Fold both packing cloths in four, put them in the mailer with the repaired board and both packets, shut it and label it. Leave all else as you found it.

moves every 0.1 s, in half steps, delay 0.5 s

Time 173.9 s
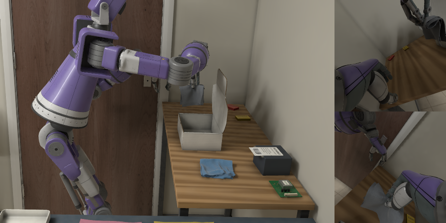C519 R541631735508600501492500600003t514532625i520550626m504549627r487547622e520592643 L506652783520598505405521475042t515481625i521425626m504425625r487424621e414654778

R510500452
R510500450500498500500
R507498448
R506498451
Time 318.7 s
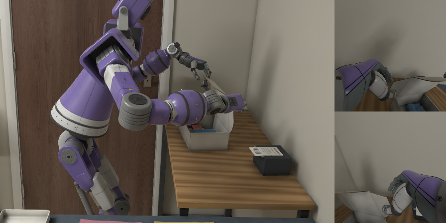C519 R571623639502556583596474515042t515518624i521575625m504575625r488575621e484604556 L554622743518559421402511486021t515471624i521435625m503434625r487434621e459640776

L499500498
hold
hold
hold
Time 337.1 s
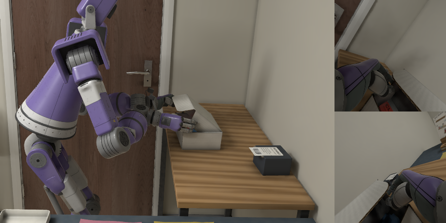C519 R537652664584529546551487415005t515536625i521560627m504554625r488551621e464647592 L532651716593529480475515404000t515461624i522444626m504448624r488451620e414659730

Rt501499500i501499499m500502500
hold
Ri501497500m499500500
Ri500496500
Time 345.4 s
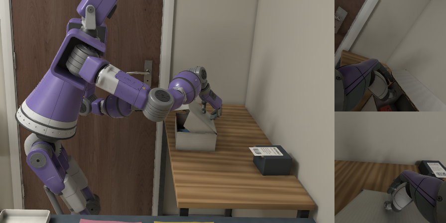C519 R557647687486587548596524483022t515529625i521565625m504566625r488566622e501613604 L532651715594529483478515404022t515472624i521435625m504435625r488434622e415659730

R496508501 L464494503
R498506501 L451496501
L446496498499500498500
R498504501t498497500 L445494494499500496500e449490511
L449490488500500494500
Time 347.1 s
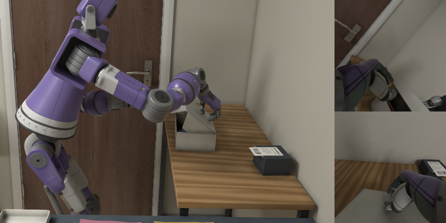C519 R556648687486586548596524484023t515528624i521565625m504566625r488566622e501614603 L507640704597517482479517404022t515472624i521435625m504435625r488434622e396656730

L534488464500502494500e539510467
L533500467499502496500
L529506470499500496500
L521510478
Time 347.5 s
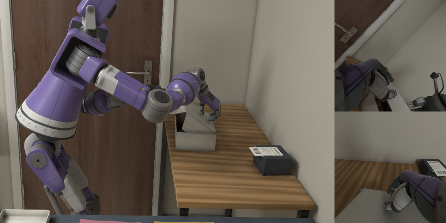C519 R555649687486586548596524484023t515528625i521565625m504566625r488566622e501615603 L508632697598510481479519404022t515472624i521435625m504435625r488434622e402658728

Rt498498500 L515510486
L507506494
hold
L500500500
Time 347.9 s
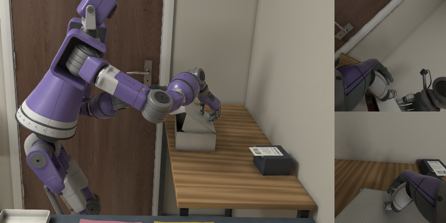C519 R555649687486586548596524484023t515527625i521565625m504566625r488566622e501615603 L515630689598506480479519404022t515472624i521435625m504435625r488434622e410660721

Rt498499500
hold
L498504501
L496508501
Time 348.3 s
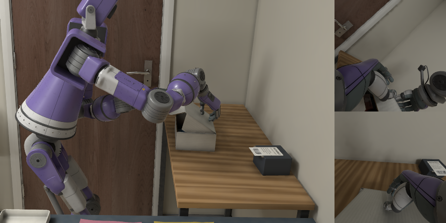C519 R555649687486586548596524484023t515527625i521565625m504566625r488566622e501615603 L517631687598506480480520404022t515472624i521435625m504435625r488434622e413660718

L496514501
Rt497499499 L498518501
L502520499
R500504500 L504520501
L508520500
R499504498 L510522499r499500500
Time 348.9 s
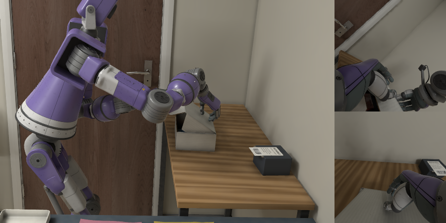C519 R555649687486586548596524484023t515527625i521565625m504566625r488566622e501615603 L517632687598506480479520404022t515472624i521435625m504435625r488434622e412660718

Rt498499501 L510520499
R500502500 L510520499r499499500
R500502500t498500501 L512516499
L515516500
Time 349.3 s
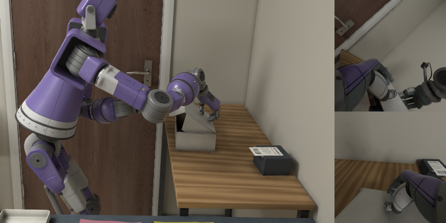C519 R555649687486587548596524484023t515527624i521565625m504566625r488566622e501615603 L517636687598506480479520404022t515472624i521435625m504435625r488435621e412660719

L516514500r500499501
R500502500t499499500 L518516499
R498502501 L516512500
R498504501t500498500 L516510500
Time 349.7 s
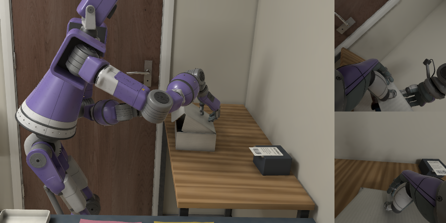C519 R555649687486587548596524483023t514528624i521565625m504566625r488566622e501615603 L519641687598506480480520404022t515472624i521435625m504435625r487435621e413660719

Rt500498500 L513506501
Rr500500499 L510504499r499498501
Rt500498500
Rt501498500r499500500 Lr499497501
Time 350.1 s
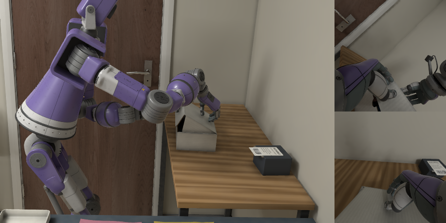C519 R555649687486587548596524483022t514529624i521565625m504566625r488566622e501615603 L522644687598506480480520404022t515472624i521435625m504435625r488435621e415661719

hold
Lr500497502
hold
Rt500501500 L506500500r500496502
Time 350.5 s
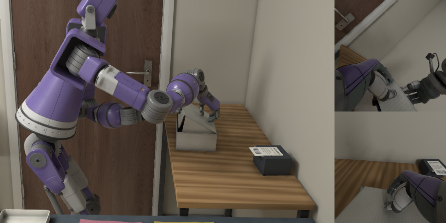C519 R555649687487587548596524484022t514528624i521565625m504566625r488567621e500615603 L524645687598506480480520404022t515472624i521435625m504435625r487435621e416661719

hold
L508500500r500496501
hold
Rr500499500 L508498500
hold
Lm499499501
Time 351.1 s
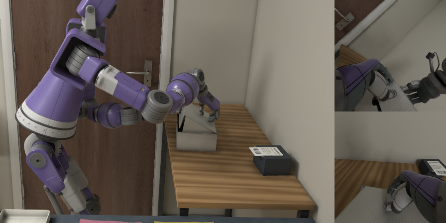C519 R555649687487587548596524484024t515527624i521565625m504566625r487567621e500615603 L524645687598506480480520404022t515472624i521435625m504435625r488435622e417661719

Lr499497500
hold
hold
R498506501500500500500 L504502499
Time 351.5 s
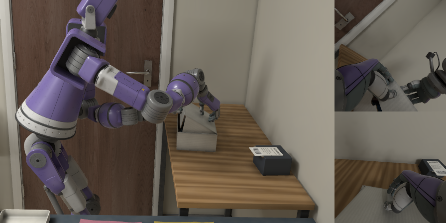C519 R555649687487587548596524484023t515528624i521565625m504566625r487567621e501615603 L525645687598506480480520404022t515472624i521435625m504435625r488434622e417661719

R496506501501500498500t499500501 L504504499
R496506501500500494500 L502506499r500499501
R496508501500500494500r500498500 L502510499m500498501
R494508502500500492500t499498500 L502510499
R494508502500500492500 L502510499
R494508502500500492500 L502510499r501500500
R494508502500500492500t498497500 L502510499m501497502
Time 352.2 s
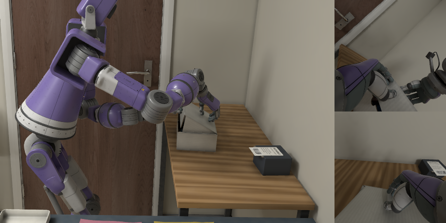C519 R555649687488587548596523484022t515529624i521565625m504566625r487567622e500615602 L525645687598506480480520404021t515472624i521435625m504435625r487433622e417661718

R496508501500500494500 L504508501
R496508501500500494500 L504508499r500501500
Rt497496501 L504508499
R498508501499500498500 Lm499496502
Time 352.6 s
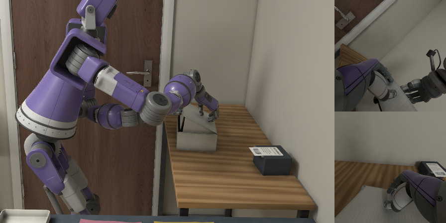C519 R554650687493588548597517484021t516529624i521565625m504566625r487566622e499616601 L525647687598506480480520404021t515472624i521435625m504436625r487433622e417661719

hold
Rt497495501 Li499500500
L506500498m500496502
R498506501 Lm500495502
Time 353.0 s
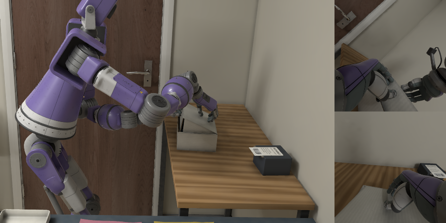C519 R554650687498588548598511484021t516529624i521565625m504566625r487566622e498618600 L524649687598506480480520404021t515472624i521435625m505436625r488433622e416661719

L503500497
R498506501500500500500t496494500 L493498498i500499500
L481496499
R496506501499500498500 L463494501501502502500i501500500e475498517
R496506501 L452494506499500504500m500502499
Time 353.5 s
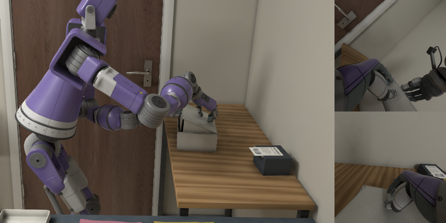C519 R554650687499588548598509484021t516529624i521565625m504566625r488566622e498618600 L524649687598506480480520404021t515472624i520435625m504436625r488434622e416661719

R496506501499500498500t496495501r500501500 L460492515495498514500m500503499
Rt498496501 L479490522494498524500m500503499
R498506501499500498500t500504499i500497499m500498499 L491486529492498531500
R496506501499500496500t500500501i500501500m500499500 L495486535492498531500e495498503
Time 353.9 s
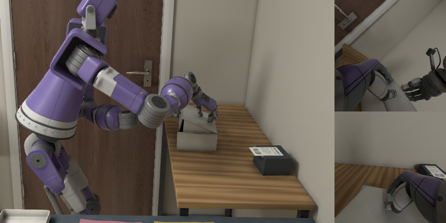C519 R554650687500588548598509484023t515528624i521565625m504566625r488565621e498618600 L521649687598506480479520404024t515472624i520434625m504431627r488434622e415661720

R496508501i500501500m500501500 L497490536495502528500e507498517
R498508501501500496500m500501501 L503492536499506527500
R498508501501500496500t499497500m500501500 L505492536505512526500
R498506501499500496500t499497500 L507490533508518523500
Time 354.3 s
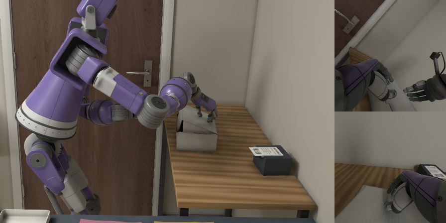C519 R553651687501588548598508484023t515527624i521565625m504566625r487566622e498619599 L514647690596518480478514403022t515472624i521435625m504434626r488434622e407660721

R499506502499500496500 L507490535510520522500
Rt498496501 L510490537510520522500
R500506500501500496500 L512492536510520522500
R498508501t498495501 L514492536510520522500e542486564
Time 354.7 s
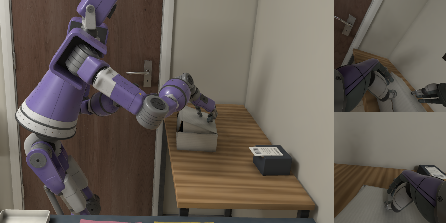C519 R553651687504588548599505484021t516530625i521566625m504566626r488566621e497619599 L514646698590538477473506404022t515472624i521435625m504434626r488434622e407659724

R498508501499502496500 L514492536508522523500
R499506502499500496500 L514492538508522523500
R497508503499500496500 L515496533509522520500
R497508503499500496500 L516496531511524518500
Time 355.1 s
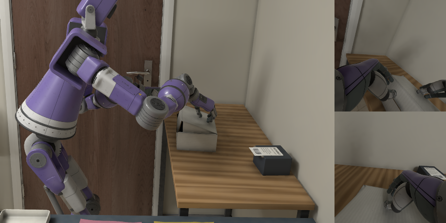C519 R553651687506588548599502484021t516529624i521566625m504566625r488566621e497620599 L515645705578553468458507409022t515472624i521435625m504434626r488434622e411659733

R497506503501500496500t497495500 L516494531510526514500
R497506503501500496500t497495501 L519494532509528512500
R499508502499500496500 L518496530509528510500
R499508502499500496500t498494501 L520496530509528510500
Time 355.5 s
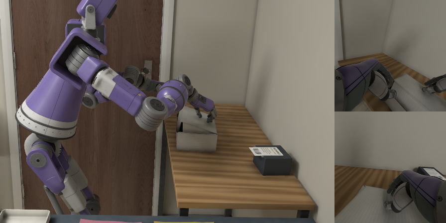C519 R552651687508588547599499484022t516529624i521566625m504566625r488566621e496620598 L518644712563567461444505418022t515472624i521435625m504434626r488434622e420655746

R498506501 L522496529509528510500
R498506501501500496500 L526496528509528510500
R498506501 L527496524511530510500
R496508501499500496500 L528496520511530510500
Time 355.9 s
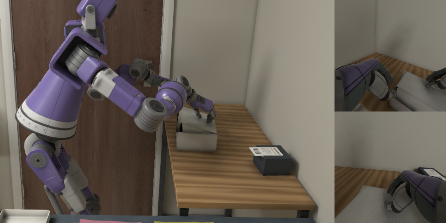C519 R552652687511587547599496484022t515529624i521566625m504566625r488566621e495621598 L521643718547576456428504431022t515472624i521435625m504434626r488434622e426648758

R498506501499500496500 L528498513508528508500
R496506501499500496500t499495501 L532498510508528508500
R496504501501500496500 L537498507508530506500
R498506501501500496500 L542498503507530502500
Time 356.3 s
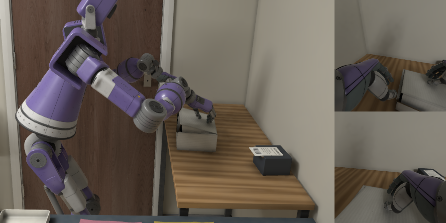C519 R552653687513587548598494484023t515528624i521566625m504566625r488566621e495622598 L525643724532582453415503447022t515472624i521435625m504434626r488434622e430640769

R499506502499500496500 L546498500506530500500
R499506502499500496500 L548496502506528500500
R498506501499500496500 L546496502506528500500
Rt499495501 L539498500506524500500
